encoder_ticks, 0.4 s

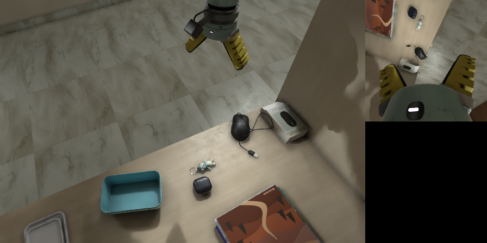R joints 61 5 0 26 -7 -38 -97, 377 -308 374, -9 -9 -99, -54 84 -3, 87. Torso joints 903. Camera 145 -676 747, 20 53 -83, 91 -41 -4
2743,2103,2051,2340,1969,1612,947,87,903

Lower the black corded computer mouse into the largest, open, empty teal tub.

2565,2159,2056,2278,1933,1638,927,87,903
